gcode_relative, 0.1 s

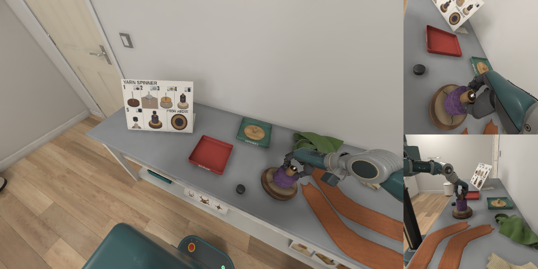R 501 -182 143, 0 0 -100, 66 75 0, 24, tips 15 26 124, 24 66 126, 6 65 125, -10 40 66, -22 39 59. Base. Camera 124 29 629, 60 29 -75, 43 -90 0

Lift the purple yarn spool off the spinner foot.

G91 G1 X0.8 Y-0.2 Z1.4 A0.0 B0.0 C0.0 S8.2
M100 (thumb) 0.2 -2.9 1.1
M100 (index) -0.5 1.3 1.1
